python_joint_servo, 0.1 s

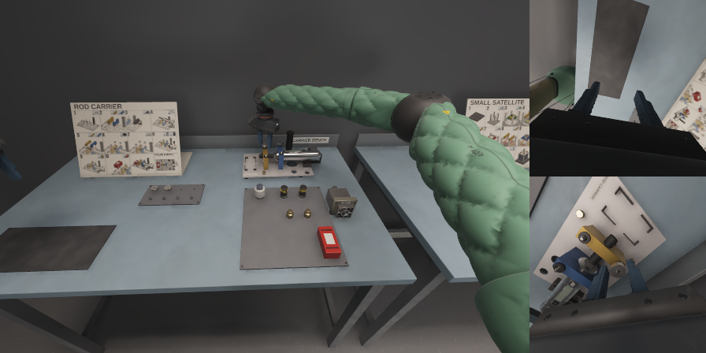R joints 95 17 -100 68 -83 83 -99, 951 0 90, 0 0 -100, 50 86 0, 33. L joints 76 96 -64 118 97 -100 -65, 527 638 215, 0 0 -100, 100 6 0, 62. Torso joints 623. Base. Head 0 38. Camera 148 6 539, 79 0 -62, 0 -100 0
right.servo_j([1.654, 0.295, -1.743, 1.191, -1.448, 1.454, -1.730])
right.gripper.move(0.033)
left.servo_j([1.335, 1.683, -1.124, 2.051, 1.690, -1.739, -1.128])
left.gripper.move(0.062)
torso.move(0.623)
base.move(0.000, 0.000, 0.000)
head.move(-0.003, 0.658)

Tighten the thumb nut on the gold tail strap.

right.servo_j([1.643, 0.296, -1.722, 1.189, -1.463, 1.467, -2.206])
